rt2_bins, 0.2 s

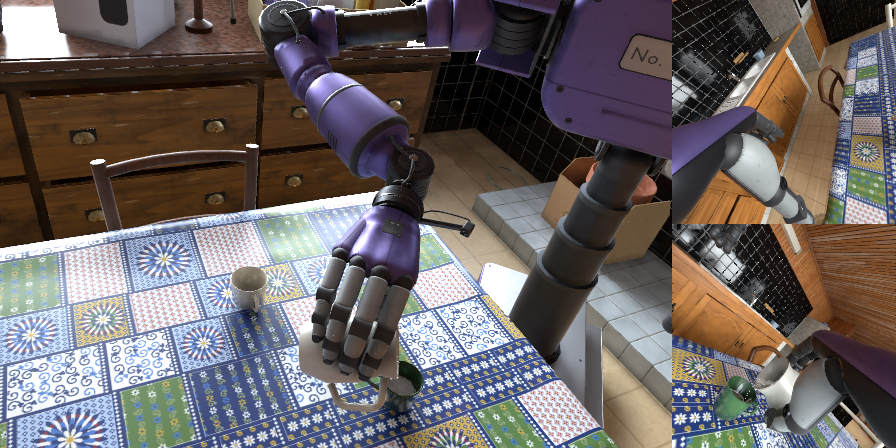R 781 -401 868, 58 -2 -81, 81 11 58, 86, tips 27 24 218, 36 132 219, 7 141 219, -22 141 212, -48 136 191. L 780 -8 1053, 0 0 -100, -100 0 0, 168, tips 26 18 216, 37 -182 218, 7 -183 219, -22 -184 213, -49 -181 180. Camera 1336 -330 1546, -76 -21 -61, -36 93 13

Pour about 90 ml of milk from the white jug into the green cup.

0 128 128 128 128 128 128 146 128 128 128 128 128 128 128 128 128 128 128 128 128 128 128 128 128 128 128 128 128 0 128 128 128 128 128 128 128 128 128 128 128 128 128 128 128
